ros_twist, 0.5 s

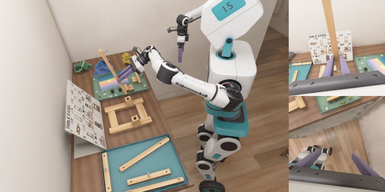R 322 -302 230, 0 0 -100, 0 -100 0, 128. L 662 74 281, 75 44 -50, 51 -86 -1, 21. Base. Camera 225 964 1042, 22 -69 -69, -97 -23 -9

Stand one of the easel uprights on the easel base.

right_twist: {linear: {x: 0.000, y: 0.000, z: 0.000}, angular: {x: 0.00, y: 0.00, z: 0.00}}
right_gripper: {position: 0.128}
left_twist: {linear: {x: 0.010, y: -0.037, z: -0.067}, angular: {x: 0.04, y: -0.06, z: -0.01}}
left_gripper: {position: 0.000}
cmd_vel: {linear: {x: 0.000, y: 0.000}, angular: {z: 0.000}}
